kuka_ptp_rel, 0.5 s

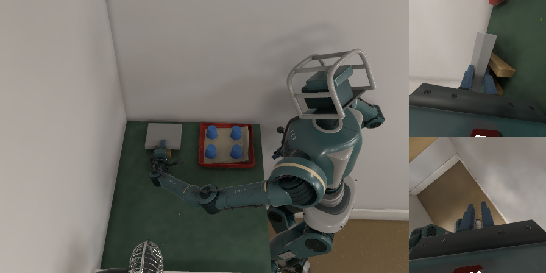R joints -44 36 -15 129 -7 -52 43, 230 -252 713, 50 0 -87, 0 -100 0, 16. L joints 60 17 -80 36 -12 45 -20, 663 37 875, 40 -90 -20, -8 18 -98, 20. Torso joints 405. Base. Camera -50 1151 2421, 28 -60 -75, -90 -43 1

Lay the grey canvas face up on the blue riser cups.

R: PTP_REL {A1 -0.05, A2 -0.02, A3 0.00, A4 0.02, A5 -0.07, A6 0.03, A7 0.02}
L: PTP_REL {A1 -1.37, A2 2.53, A3 3.64, A4 4.86, A5 1.88, A6 -0.06, A7 -2.54}
L: GRIP(11.7)
